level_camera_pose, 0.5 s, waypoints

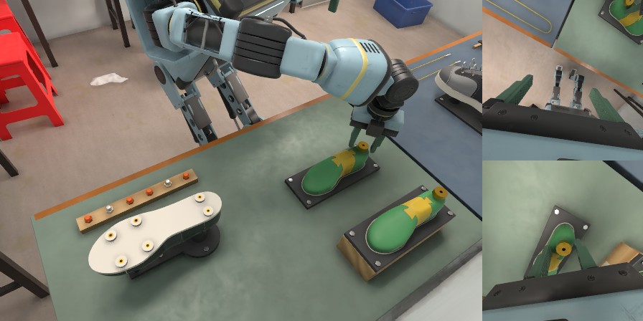R 353 649 569, 0 100 0, 95 0 -31, 45. L 296 415 868, 0 100 0, -70 0 -72, 110. Base. Camera 738, 4 79 61, 100 -5 0
R588662392500600500595500469045 L574604467500600500430500428110 B500500500

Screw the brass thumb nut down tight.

R586650395500600500595500468063
